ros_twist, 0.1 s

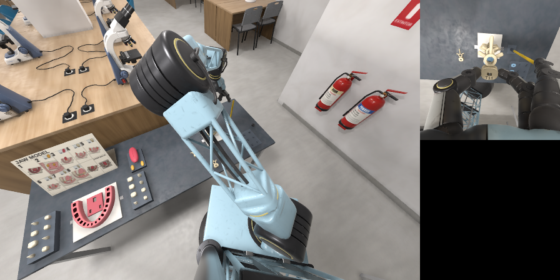R 681 301 386, 5 3 -100, 63 -78 1, 33, tips 0 -30 175, 30 99 175, 0 26 178, -30 99 175. Camera 9 215 998, 54 9 -84, 16 -99 0

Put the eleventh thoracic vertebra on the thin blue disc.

twist: {linear: {x: 0.001, y: 0.002, z: -0.028}, angular: {x: 0.00, y: 0.00, z: 0.00}}
gripper: {position: 0.018}
thumb: {thumb_x: 0.000, thumb_y: 0.000, thumb_z: 0.000}
index: {index_x: 0.000, index_y: 0.000, index_z: 0.000}
middle: {middle_x: 0.000, middle_y: 0.000, middle_z: 0.000}
ring: {ring_x: 0.000, ring_y: 0.000, ring_z: 0.000}
